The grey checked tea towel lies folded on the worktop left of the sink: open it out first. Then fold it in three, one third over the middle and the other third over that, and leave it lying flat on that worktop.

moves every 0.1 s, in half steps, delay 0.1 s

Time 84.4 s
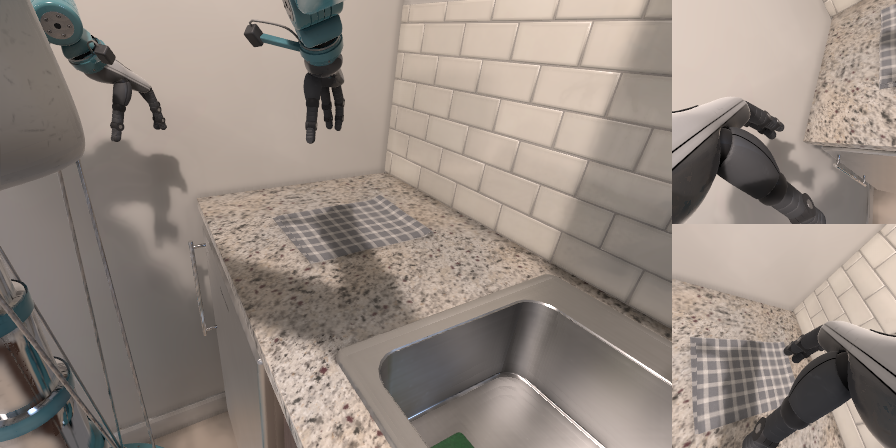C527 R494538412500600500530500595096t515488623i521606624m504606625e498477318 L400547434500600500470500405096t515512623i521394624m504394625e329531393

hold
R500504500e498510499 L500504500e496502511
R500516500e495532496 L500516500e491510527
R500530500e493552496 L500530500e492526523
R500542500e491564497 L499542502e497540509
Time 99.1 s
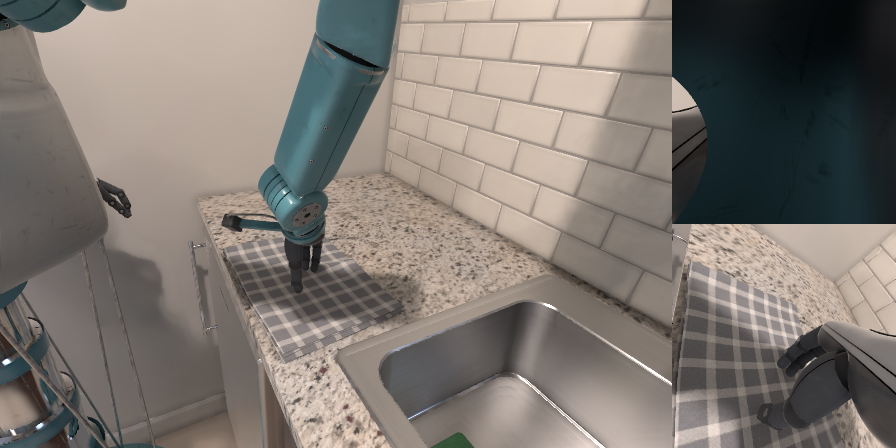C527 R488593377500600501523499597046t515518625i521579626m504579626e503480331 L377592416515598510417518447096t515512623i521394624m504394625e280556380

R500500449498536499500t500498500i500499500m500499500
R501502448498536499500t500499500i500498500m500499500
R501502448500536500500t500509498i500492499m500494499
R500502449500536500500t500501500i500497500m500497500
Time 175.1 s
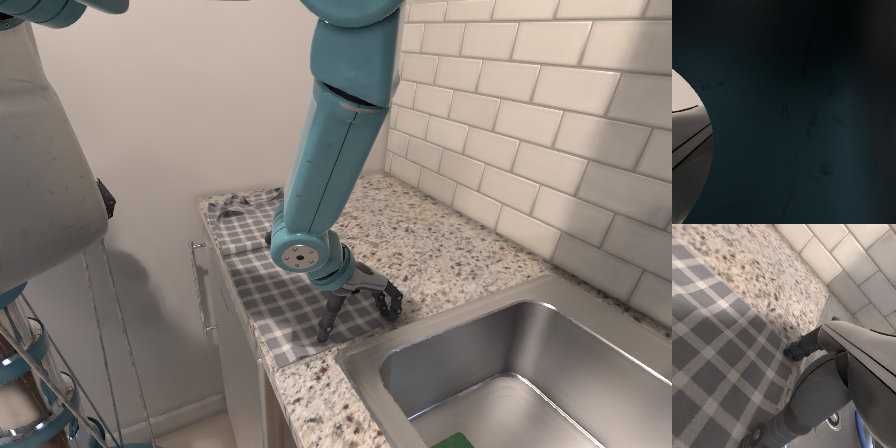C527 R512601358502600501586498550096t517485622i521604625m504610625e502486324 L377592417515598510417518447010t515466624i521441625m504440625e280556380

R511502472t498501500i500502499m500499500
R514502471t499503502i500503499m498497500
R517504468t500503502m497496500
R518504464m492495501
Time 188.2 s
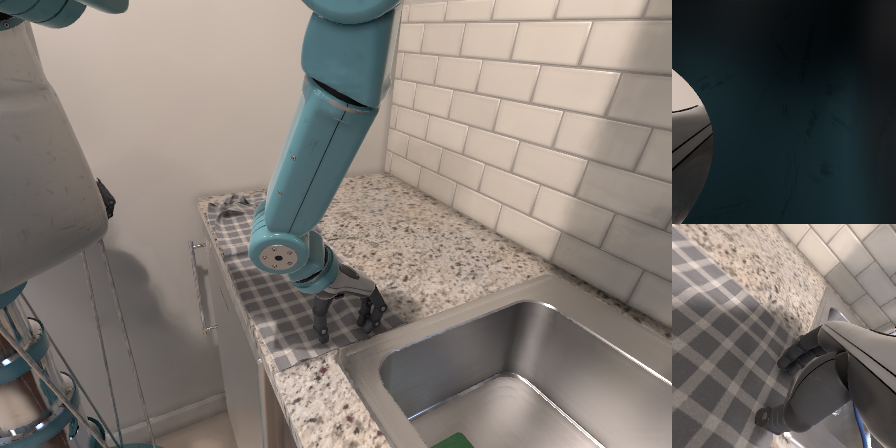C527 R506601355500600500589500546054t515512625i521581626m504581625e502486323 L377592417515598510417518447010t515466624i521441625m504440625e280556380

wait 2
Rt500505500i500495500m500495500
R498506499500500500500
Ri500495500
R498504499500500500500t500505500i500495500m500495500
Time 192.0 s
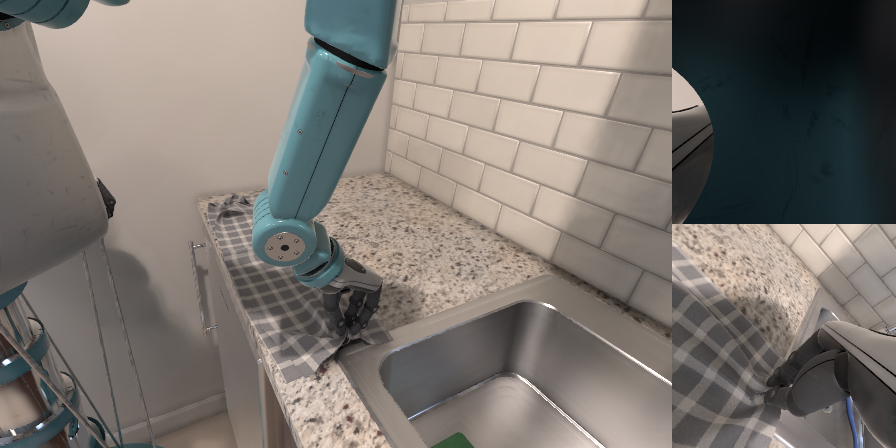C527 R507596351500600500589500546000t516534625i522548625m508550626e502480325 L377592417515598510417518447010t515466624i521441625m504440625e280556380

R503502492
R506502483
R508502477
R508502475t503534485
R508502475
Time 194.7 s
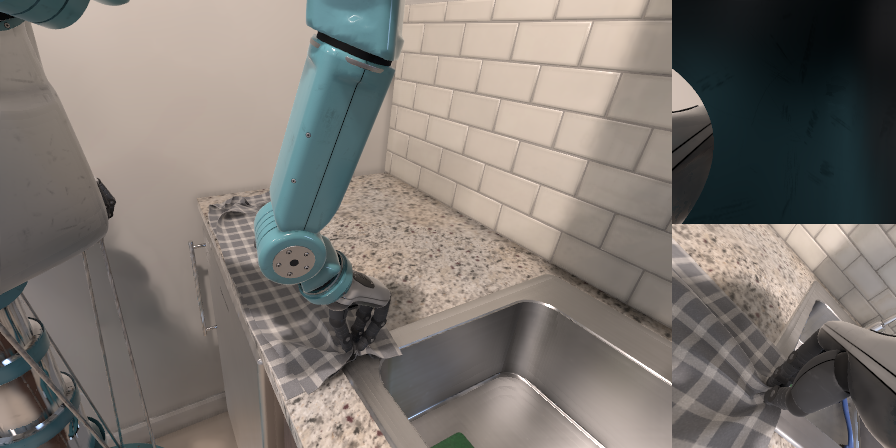C527 R510596344500600500589500546000t516534625i522548625m508550626e502479325 L377592417515598510417518447010t515466624i521441625m504440625e280556380

hold
hold
hold
hold
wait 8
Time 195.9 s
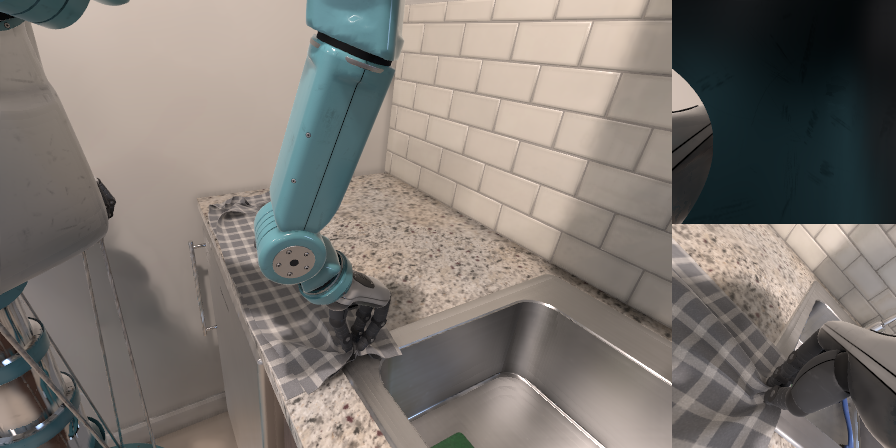C527 R510596344500600500589500546000t516534625i522548625m508550626e502479325 L377592417515598510417518447010t515466624i521441625m504440625e280556380

hold
hold
hold
hold
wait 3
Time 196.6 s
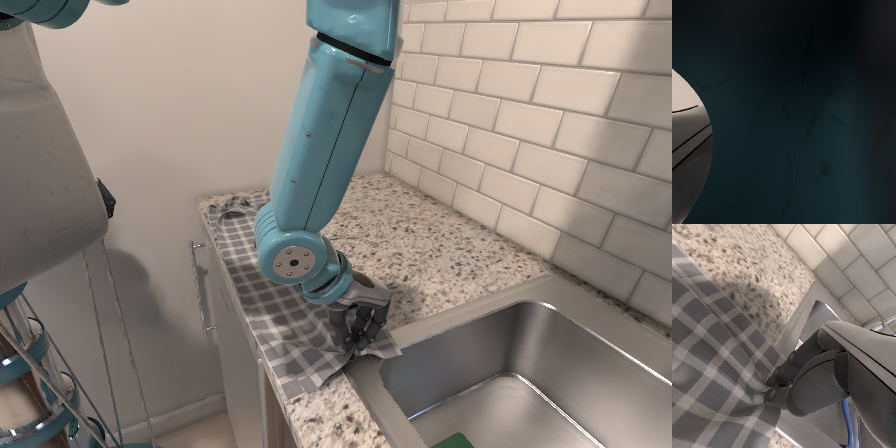C527 R510596344500600500589500546000t516534625i522548625m508550626e502479325 L377592417515598510417518447010t515466624i521441625m504440625e280556380

hold
hold
hold
hold
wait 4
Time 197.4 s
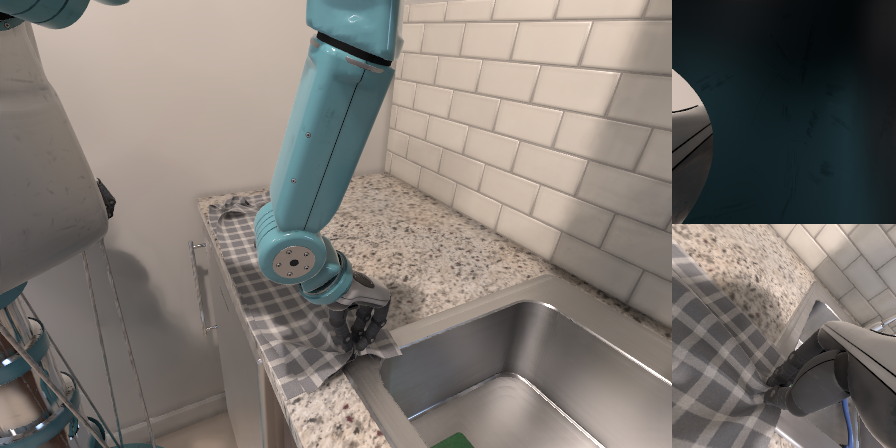C527 R510596344500600500589500546000t516534625i522548625m508550626e502479325 L377592417515598510417518447010t515466624i521441625m504440625e280556380

hold
hold
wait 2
R500506500
R499514502499502502500
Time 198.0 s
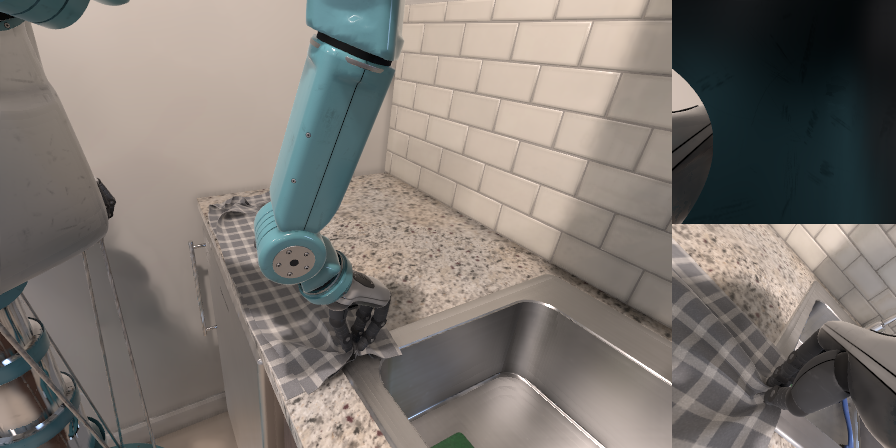C527 R510596344500600500589500546000t516534625i522548625m508550626e502479325 L377592417515598510417518447010t515466624i521441625m504440625e280556380

R499516504
R499514504498500499500
R499508502
R499504502
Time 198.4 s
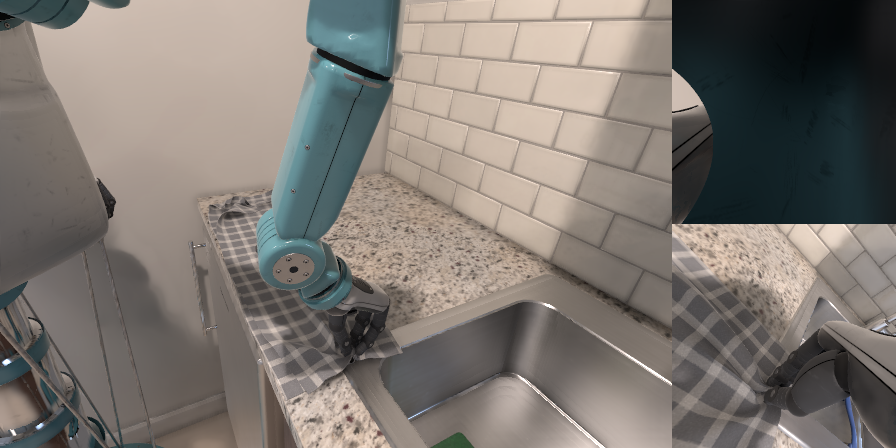C527 R510599345500600499589501545000t516534625i522548625m508550626e502482324 L377592417515598510417518447010t515466624i521441625m504440625e280556380

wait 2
Rt503533486i497481490
Rt502523491i498491495m496496496
Rt500502497i500511501m497510499
Rt500488500i500523501m498522501
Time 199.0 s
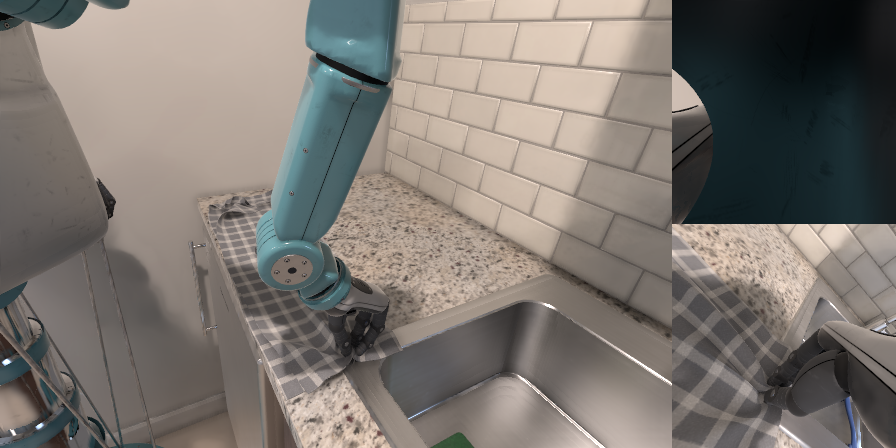C527 R509599345500600499589500546001t516534625i521549625m507551626e502482324 L377592417515598510417518447010t515466624i521441625m504440625e280556380

Rt500483500i500522500m499519500
Rt500483501i499518499m499515500
Rt500493500i500507499m499506499
hold
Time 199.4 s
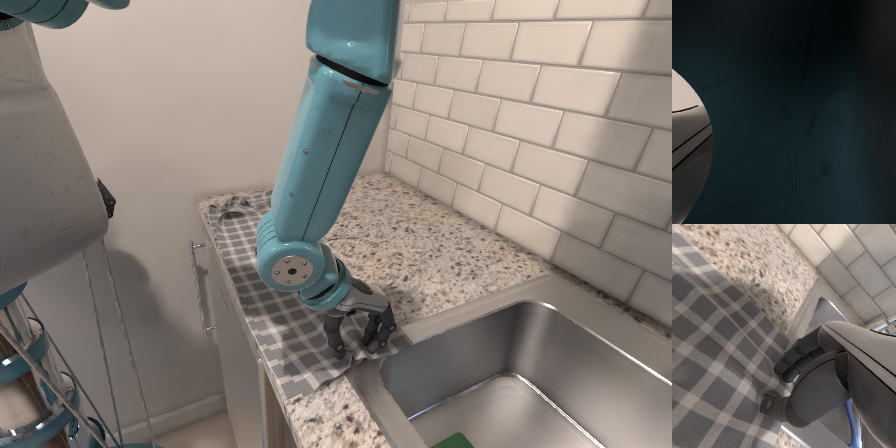C527 R509600345500600499589500546032t515523624i521570626m505570626e502483324 L377592417515598510417518447010t515466624i521441625m504440625e280556380

Rt500501500i500499500
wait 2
R502500501
R502502501
R504502501
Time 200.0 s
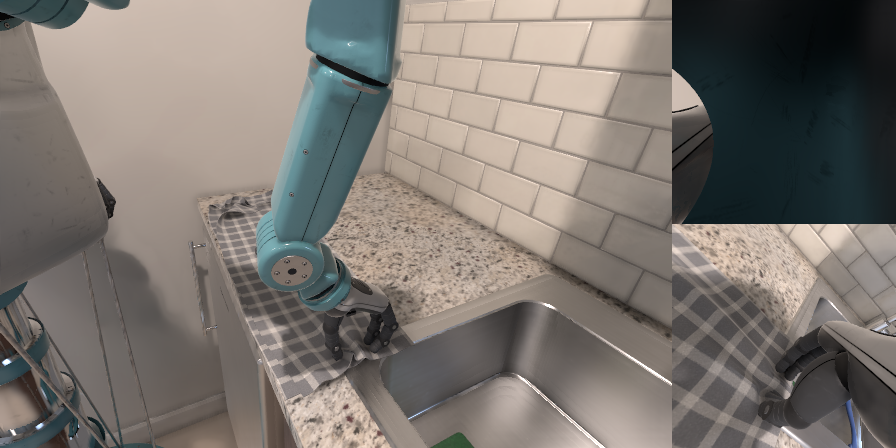C527 R510600345500600499589500546039t515520624i521574625m504574625e502483324 L377592417515598510417518447010t515466624i521441625m504440625e280556380

hold
R504502501
hold
R501502503
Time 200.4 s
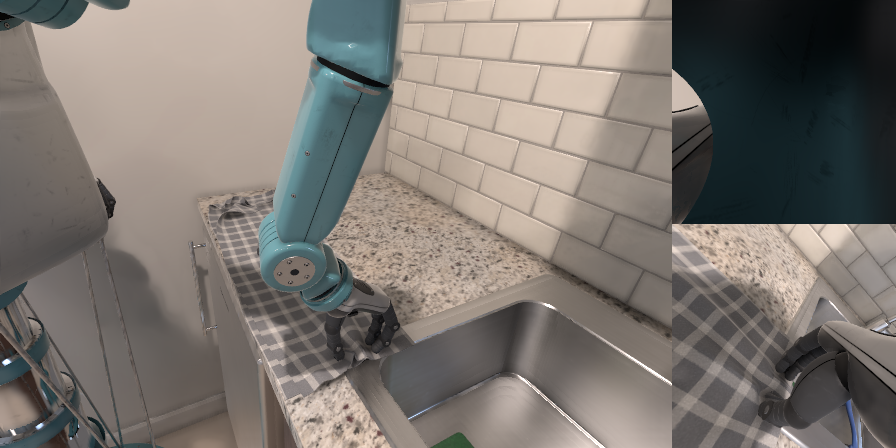C527 R510600345500600499589500546039t515520624i521574625m504574625e502483324 L377592417515598510417518447010t515466624i521441625m504440625e280556380

R503502503
hold
R504502501
hold
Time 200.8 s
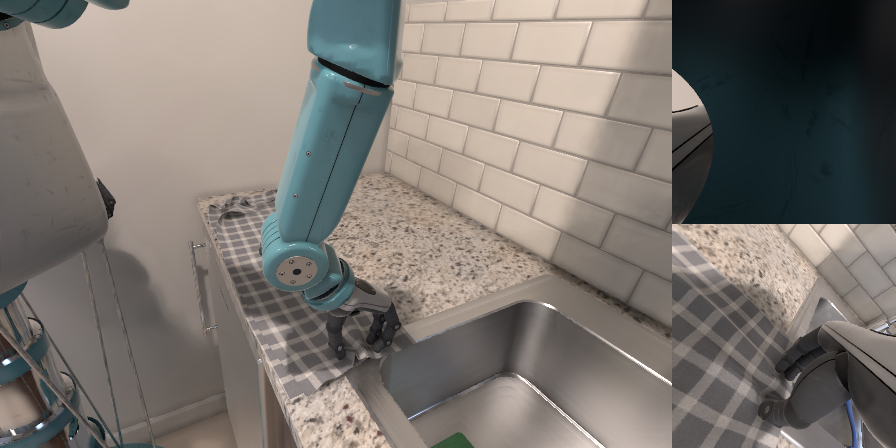C527 R511600346500600499589500546039t515520624i521573625m504574625e502483324 L377592417515598510417518447010t515466624i521441625m504440625e280556380

R504502501i501501501
hold
Rt499501500m500500501
hold
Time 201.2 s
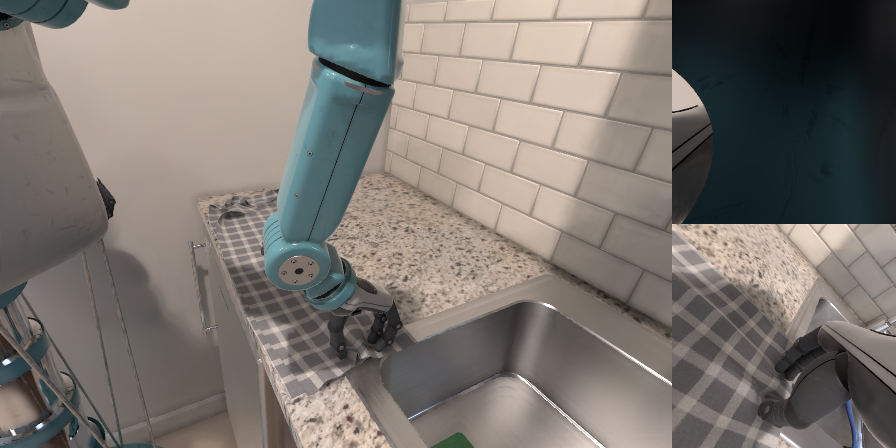C527 R511600346500600499589500546039t515520624i522573626m504574625e502483324 L377592417515598510417518447010t515466624i521441625m504440625e280556380

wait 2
R500488500i500502500m500500499
R500472500
R497460503i499500500
R493454508t501500500
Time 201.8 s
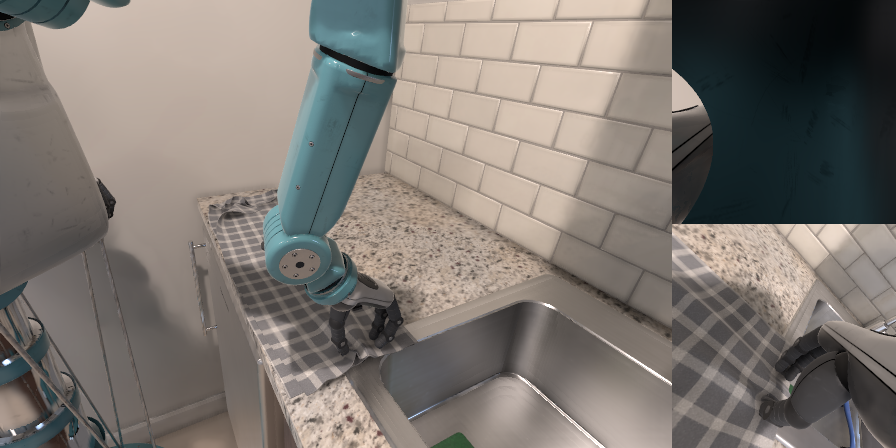C527 R511597346500600499589500546039t515520624i522575626m504573625e502480325 L377592417515598510417517447010t515466624i521441625m504440625e280556380

R484456528500502500500
R473460550502504501500
R459462571
R451464583500504500500
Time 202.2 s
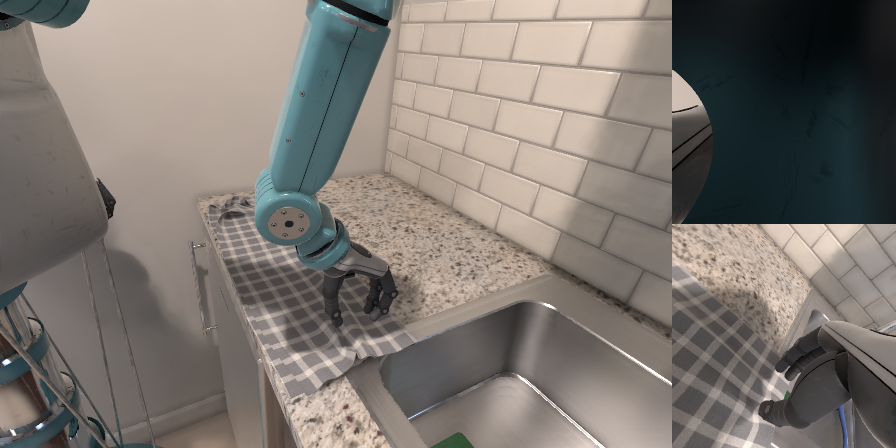C527 R508588352500600500590500544039t515520624i521574626m504574625e501472327 L377592417515598510417518447010t515466624i521441625m504440625e280556380

R449468588500506500500
R449472590502506501500
R448480592502506501500
R447488594500508500500
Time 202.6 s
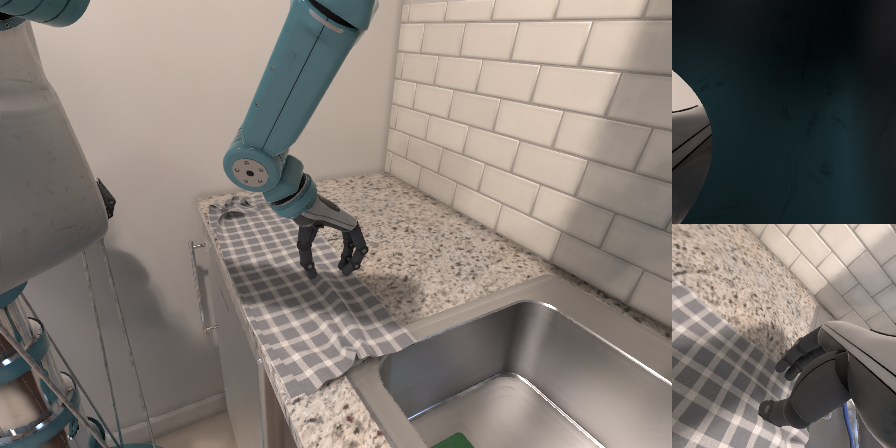C527 R499582368500600500591500541039t515520624i521574626m504574625e501474327 L377592417515598510417518447010t515466624i521441625m504440625e280556380

R447496594500510500500
R448500592500512500500
R450500593500512500500
R447500594500510500500
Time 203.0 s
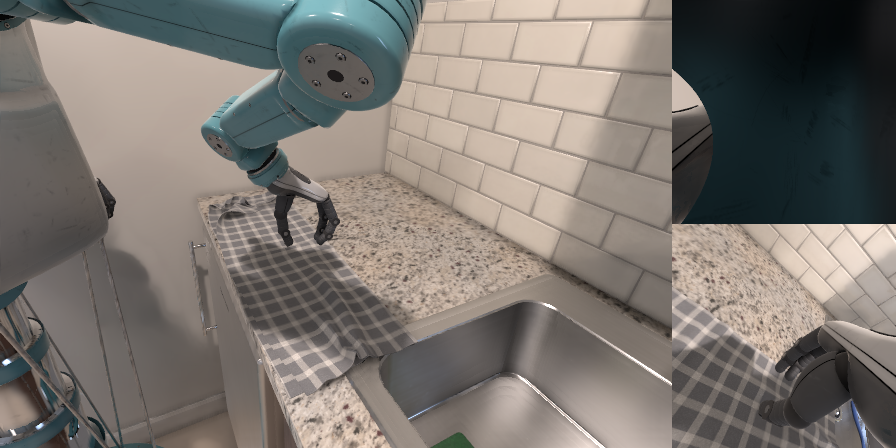C527 R486579390500600500594500534039t515520624i521574626m504574625e500505324 L377592417515598510417517447010t515466624i521441625m504440625e280556380

R445502595500510500500
R445502595502510501500
R445500595502512501500
R445500593500510500500e453544615
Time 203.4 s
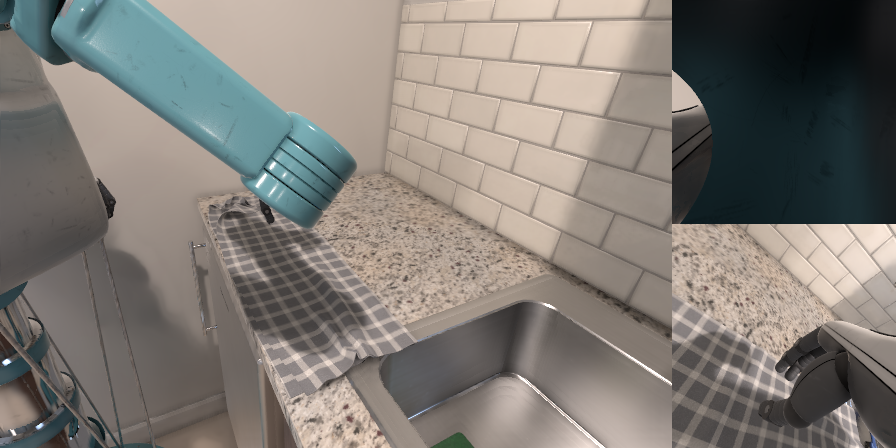C527 R475579410499600500596501526039t515520624i521574626m504574625e489535340 L377592417515598510417517447010t515466624i521441625m504440625e280556380

R449500588500510500500e485490621
R456500580503510499500e501456616
R460498575503510499500e492456605
R458498575500508500500e475472593
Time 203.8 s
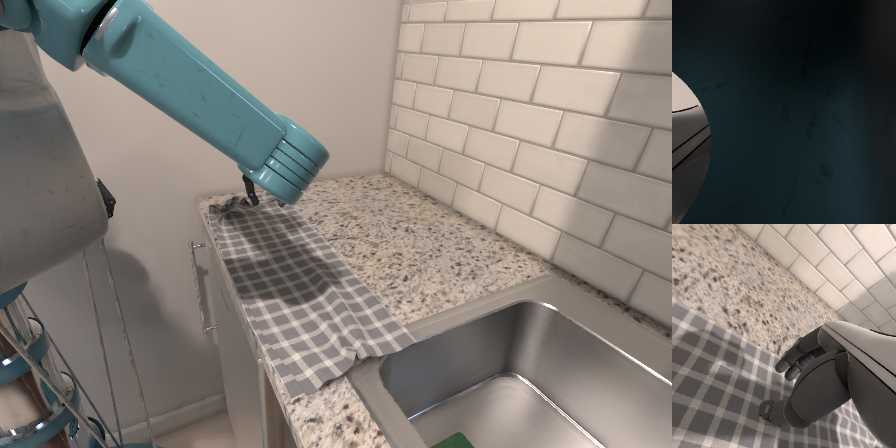C527 R464579429500600500598500519039t515520624i521574626m504574625e483536365 L377592417515598510417518447010t515466624i521441625m504440625e280556380

R463498566499506502500e470480576
R473498548501504503500e475486551
R487498527502504501500e485494527
R494500511
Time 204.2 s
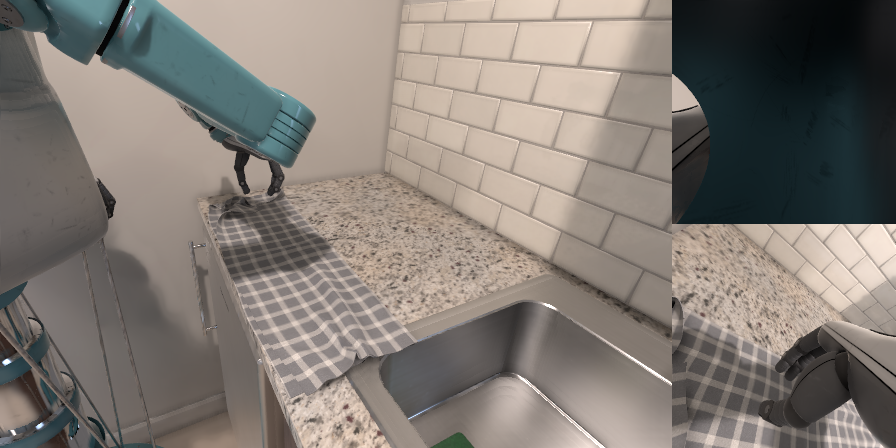C527 R457579442500600500599500514039t515520624i521574626m504574625e477531382 L377592417515598510417517447010t515466624i521441625m504440625e280556380

hold
hold
hold
hold
R500498500 L500504500
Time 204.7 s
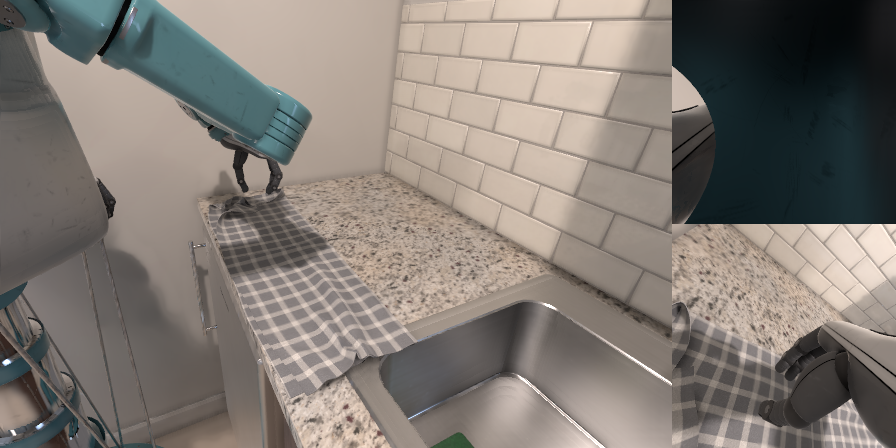C527 R456579444500600500599500513039t515520624i521574626m504574625e476531383 L377592417515598510417518447010t515466624i521441625m504440625e280556380

Re509496505 L500512500e502512494
Re517492512 L500518500e503522491
Re520488515 L500522500e503526491
Re520486517 L500526500e503528492
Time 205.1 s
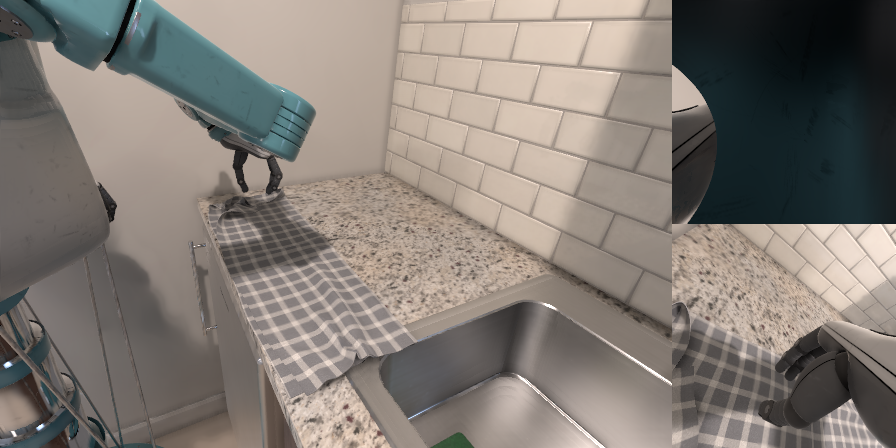C527 R456579444500600501599500513039t515520624i521574626m504574625e478530385 L377595417515598510417518447010t515466624i521441625m504440625e280558379

R500498500e521486520 L500532500e502532494
Re521486520 L500536500e504538495
Re518488521 L500538500e504540493
R500498500e516490520 L500540500e504542493
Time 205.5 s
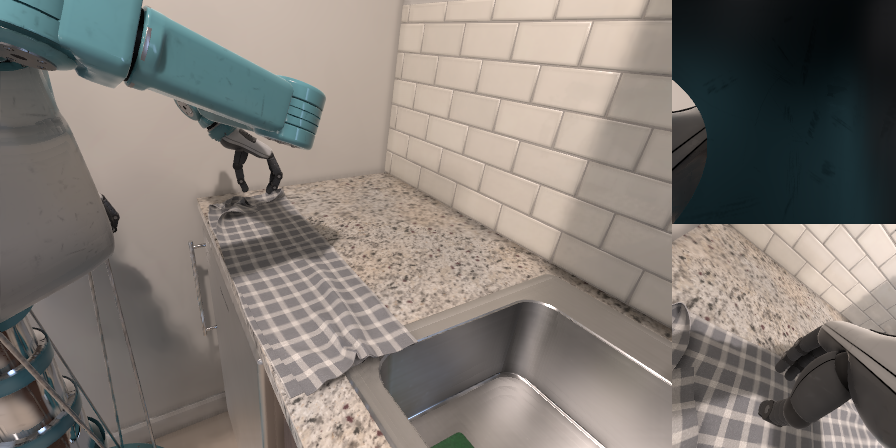C527 R456579443500600501599500513039t515520624i521574626m504574625e482528389 L377602417515598510417517447010t515466624i521441625m504440625e281565378

Re517490518 L500542500e502542494
Re515490518 L500544500e502542494
Re511492516 L500544500e502542494
Re510494514 L500542500e504542495
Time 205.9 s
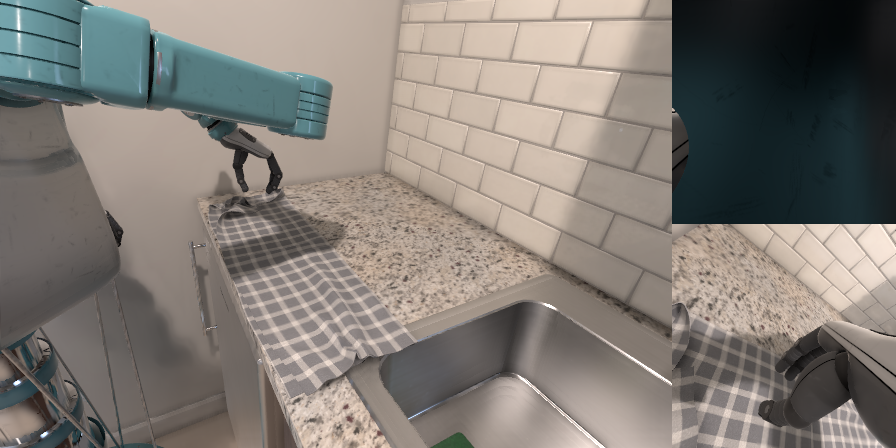C527 R456579443500600501599500513039t515520624i521574626m504574625e485526392 L377611417515598509417517447010t515466624i521441625m504440625e281574376

Re510496514 L500540500e504542495
Re509498511 L500540500e504542495
Re507500511 L500538500498500499500e504538495
Re506500508 L500536500e503534499
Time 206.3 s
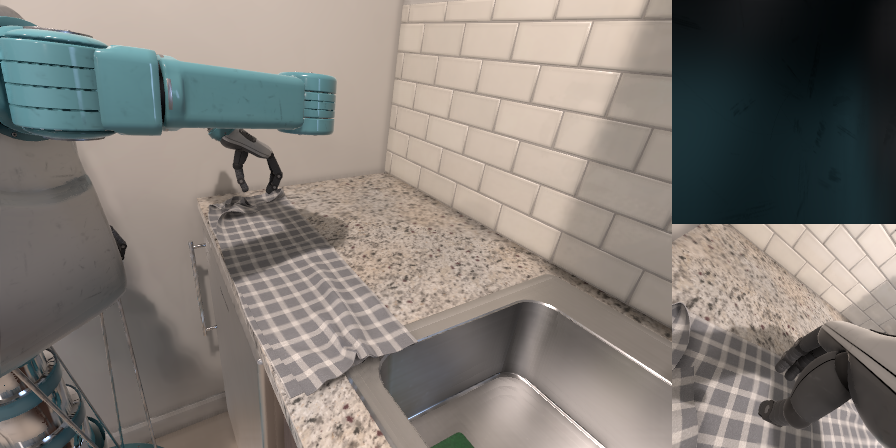C527 R456579443500600501599500513039t515520624i521574626m504574625e488525395 L377620417515598509417517447010t515466624i521441625m504440625e282583375

R500502500e504500508 L501532498497500501500e502528501
Re503500505 L501528498e501524503
Re503500505 L500522500e501518503
L500518500e500512500
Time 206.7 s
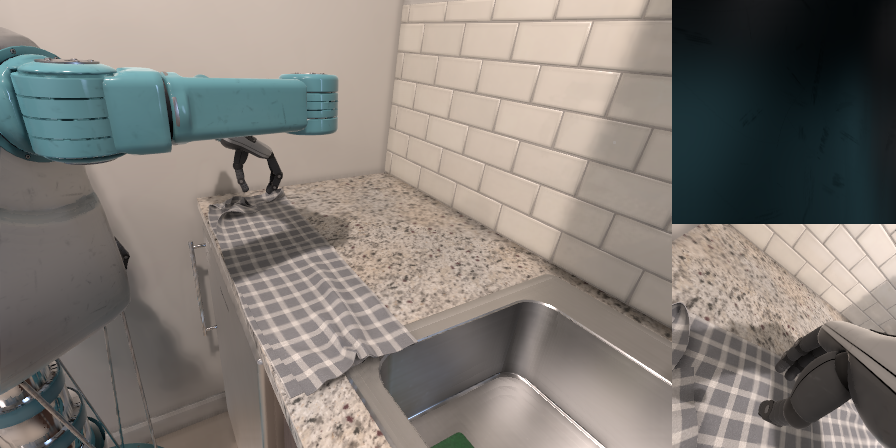C527 R456579443500600501599500513039t515520624i521574626m504574625e489525397 L377626416514599508417516447010t515466624i521441625m504440625e282589375

L500510500e500506500
Le500502500
hold
hold
R496506505500494500500i500498500e499494502
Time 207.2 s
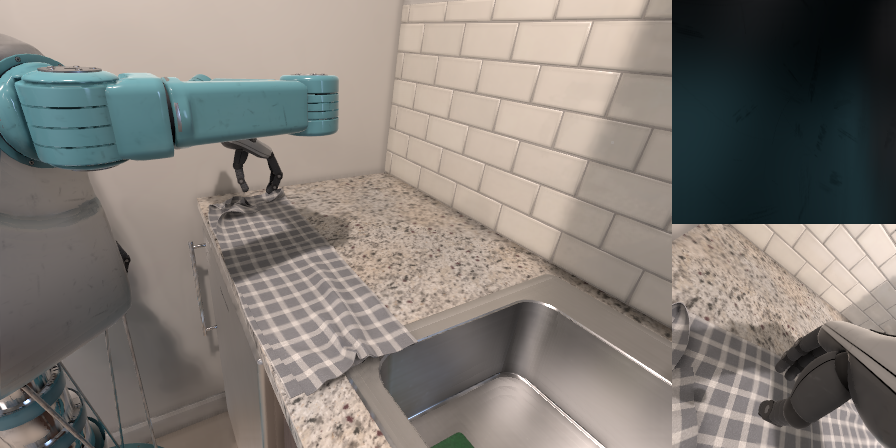C527 R456579443500600500599500513039t515520624i521574626m504574625e489525397 L377628416514599508417516447010t515466624i521441625m504440625e282591375

R493508508500488500500t500505499i500495499m500499500e499486502
R491512514500480500500t500502500i500497500e497482503
R487516519500474500500t500503499i500497499e497478503
R484518522500468500500t500508499i500494499m500497500e494478506
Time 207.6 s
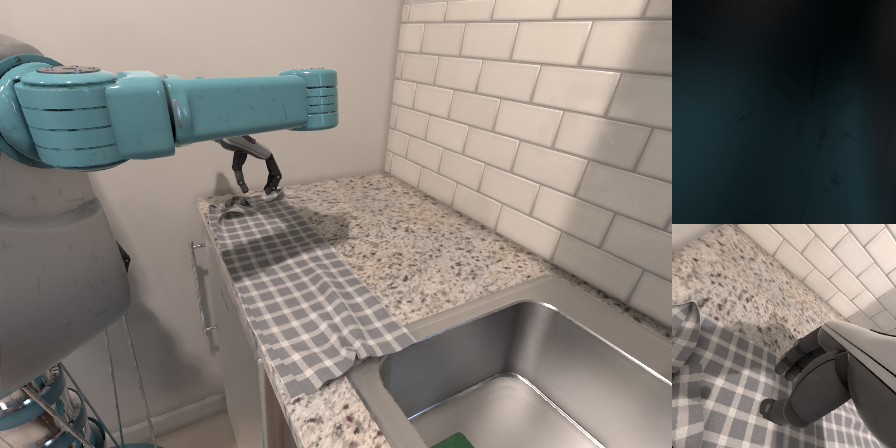C527 R455580445500600500598500518035t515522624i521571625m504573625e488523398 L377628416514599508417516447010t515466624i521441625m504440625e282591375

R483518524500466500500t500499500i501500500m500501500e497488503
R485520525500466500500t500503500i500498500m500499500e497500503
R483522524500466500500t500496501i500504501e503504499
R483522524500466500500e503506499
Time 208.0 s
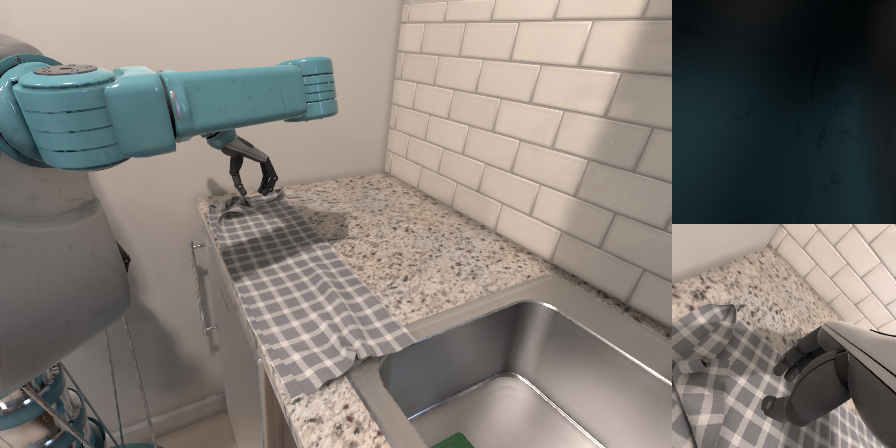C527 R452584450500600500590500543030t515525624i521568625m504572625e487520399 L377628416514599508417516447010t515466624i521441625m504440625e282591375

R483520524500466500500
R483520524500466500500
R483520524501466503500e506520494
R484518522501468503500e506516494
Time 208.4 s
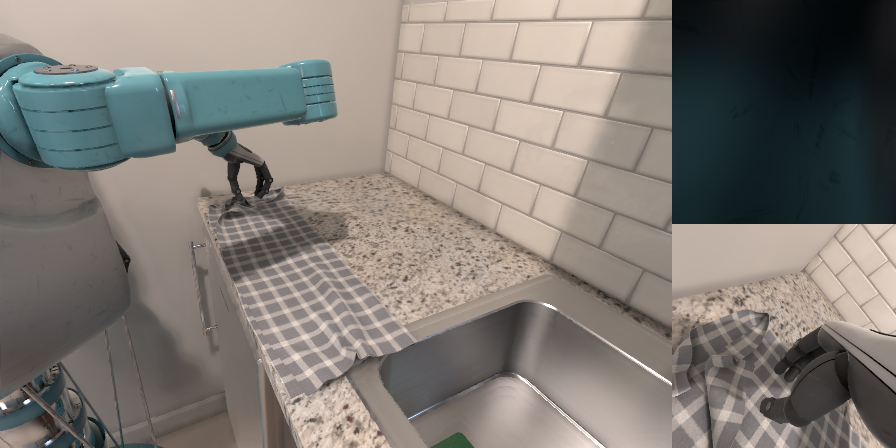C527 R448589455501600499576500565033t515523624i521571626m504571625e487522399 L377628416514599508417516447010t515466624i521441625m504440625e282591375

R487518521500470500500
R490512516500476500500
R492510510502484501500
hold
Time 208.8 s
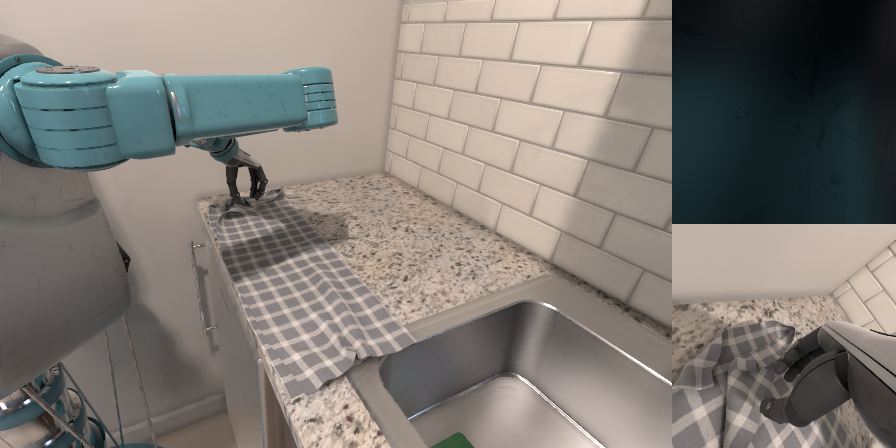C527 R445592459500600499561501580033t515523624i521571626m504571625e488524399 L377628416514599508417516447010t515466624i521441625m504440625e282591375

R499502502500498500500
hold
hold
R501510498
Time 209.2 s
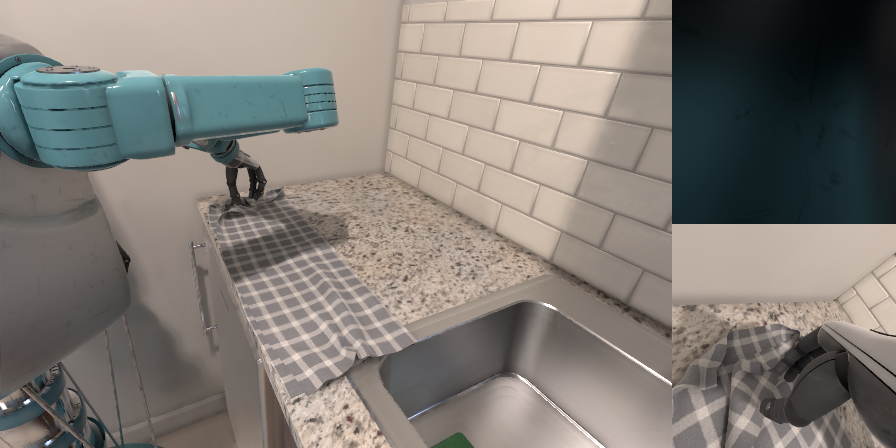C527 R445593460500600500558500582033t515523624i521571626m504571625e488524398 L377628416514599508417516447010t515466624i521441625m504440625e282591375

R501520496
R501526496
R501528496
R499524496
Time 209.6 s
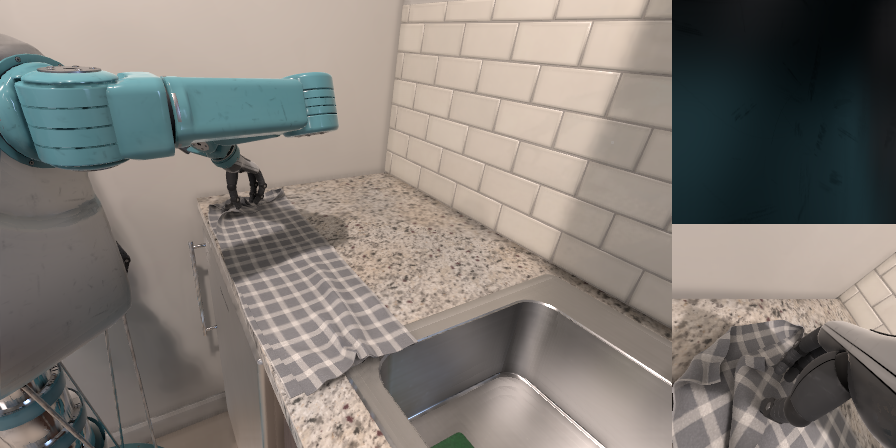C527 R445596460500600500558500582033t515523624i521571626m504571625e488526398 L377628416514599508417516447010t515466624i521441625m504440625e282591375

R501518498
R500510500
hold
hold
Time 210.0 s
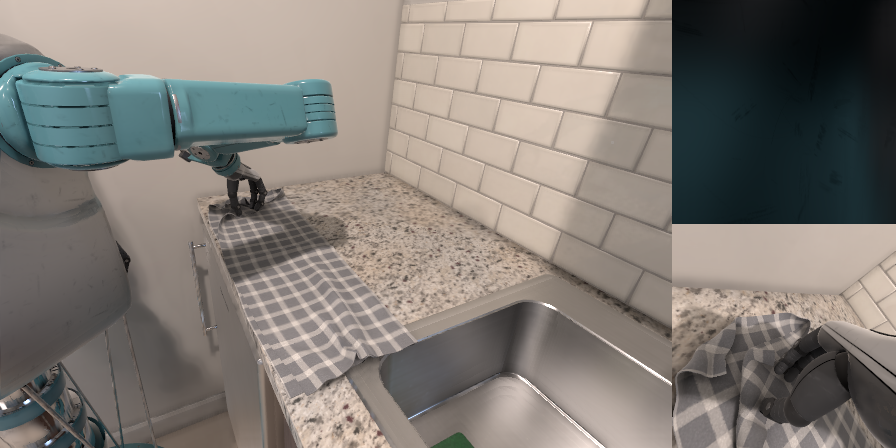C527 R445600459500600500558500581033t515523624i521571626m504571625e488529399 L377628416514599508417516447010t515466624i521441625m504440625e282591375

hold
Rt500503500i500496500m500498501
R500502500t500505500i500494500m500496501
Rt500505500i500494499m500496500
Rt500505500i500493500m500494500
Rt500504500i500494500m500494500
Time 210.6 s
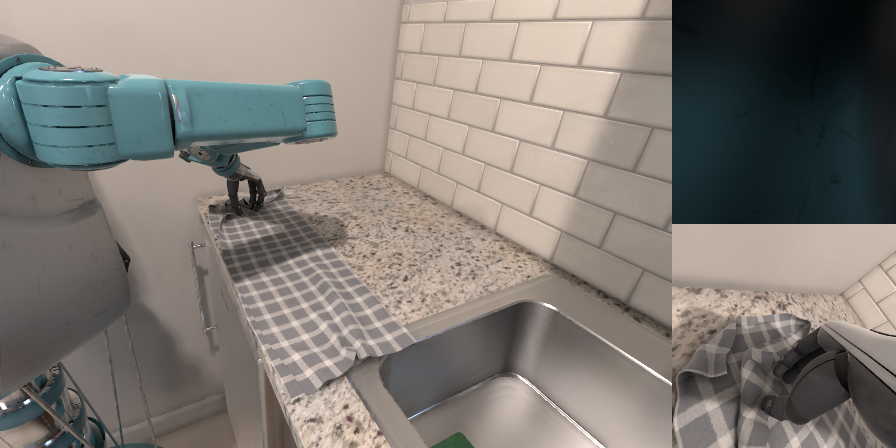C527 R445600459500600500558500582026t516527624i521566626m504568626e488529399 L377628416514599508417516447010t515466624i521441625m504440625e282591375

Rt500504500i500495500m500495500
Rt500505500i500493500m500494500
Rt500505500i500493500m500494500
Rt500505500i500493500m500495500
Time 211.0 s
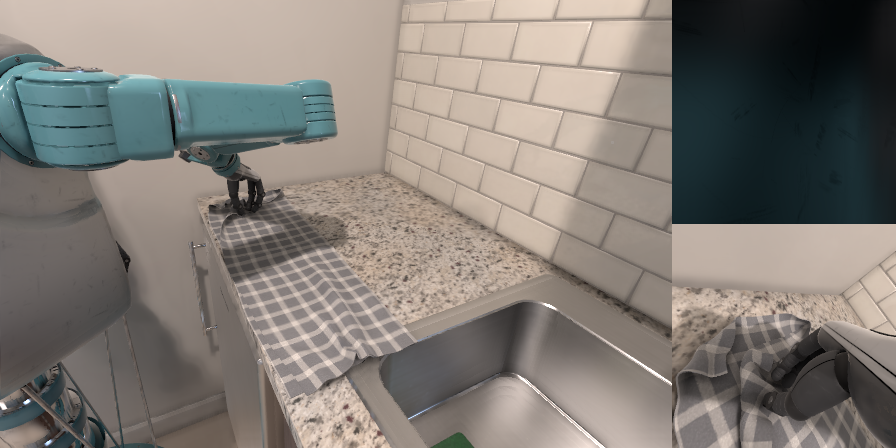C527 R445600459500600500558500582017t515530625i521561626m504562625e488529399 L377628416514599508417516447010t515466624i521441625m504440625e282591375

Rt500505500i500492499m500494500
Rt499505500i500492499m500494500
Rt499506499i500492498m500494499
Rt500507499m500493499
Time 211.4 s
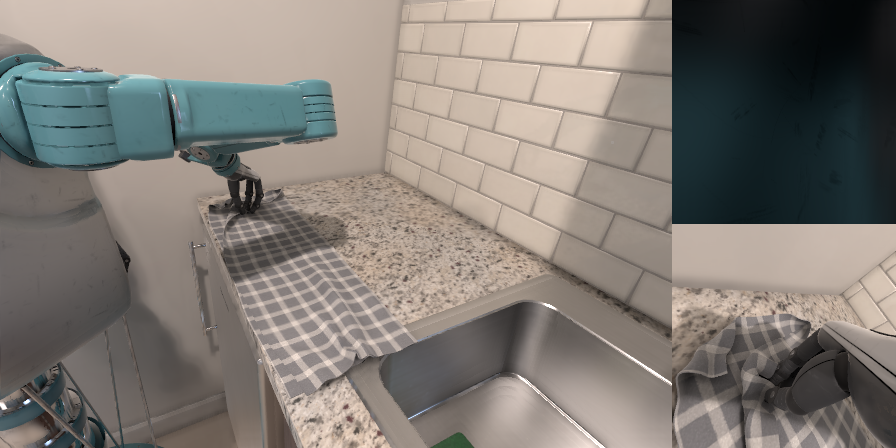C527 R445600459500600500558500582004t516535625i521553626m504555626e488529399 L377628416514599508417516447010t515466624i521441625m504440625e282591375

Rt500503499i500497499m500493499
Rt500504499m500496499
Rt501515495i499490496m501495497
Rt502527490i498484493m501492495
Rt504535484i497479489m501489493
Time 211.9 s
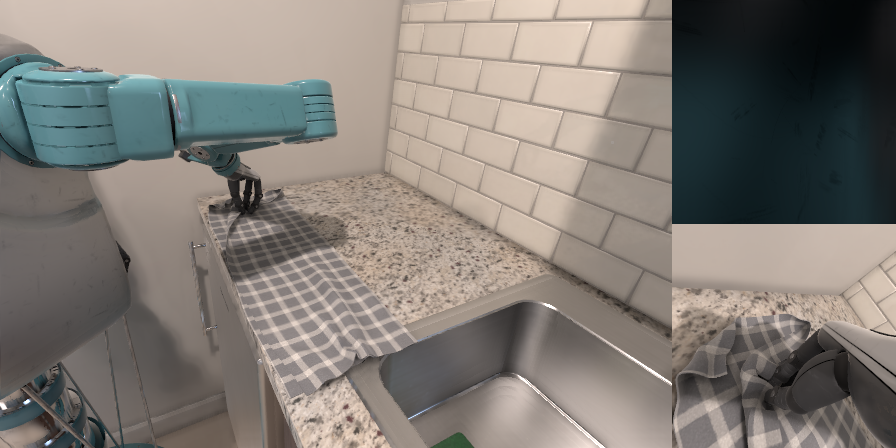C527 R445600459500600500558500582000t515535625i522549625m504551626e488529399 L377628416514599508417516447010t515466624i521441625m504440625e282591375

Rm501490494
hold
hold
hold
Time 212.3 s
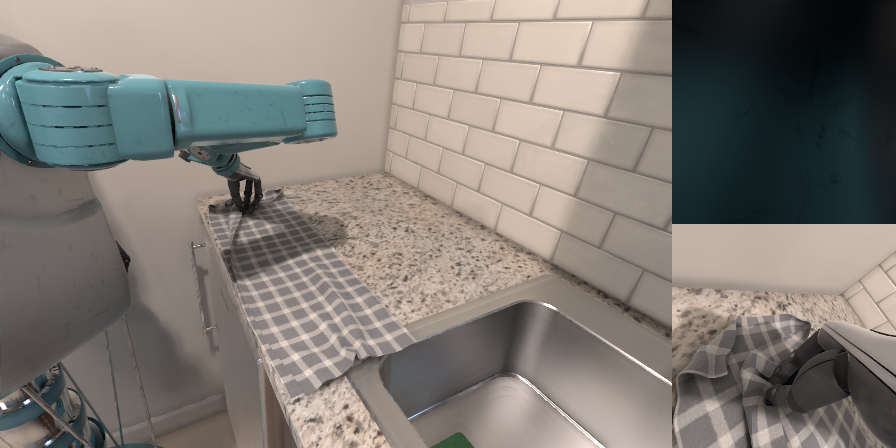C527 R445600459500600500558500582000t515537625i521550626m504550625e488529399 L377628416514599508417516447010t515466624i521441625m504440625e282591375

hold
hold
hold
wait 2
R502492501
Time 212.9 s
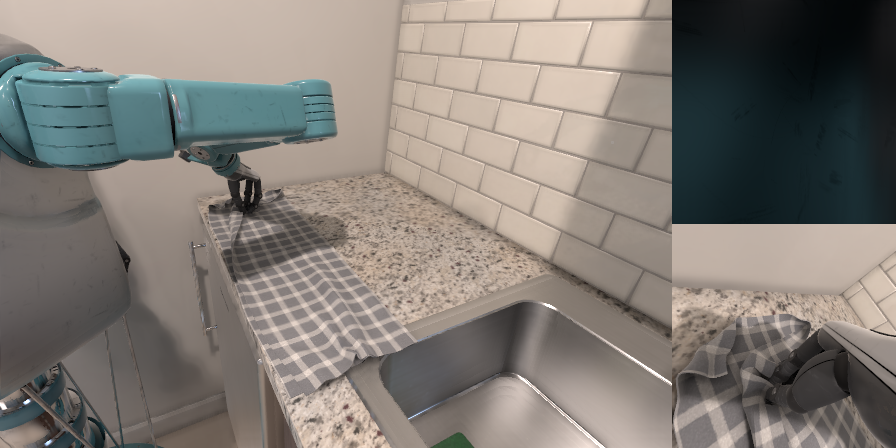C527 R445600459500600500558500582000t515537625i521550626m505550625e488529399 L377628416514599508417516447010t515466624i521441625m504440625e282591375

R501482503
R504472506e503478499
R508464507502500501500t503532485
R513458513502498501500
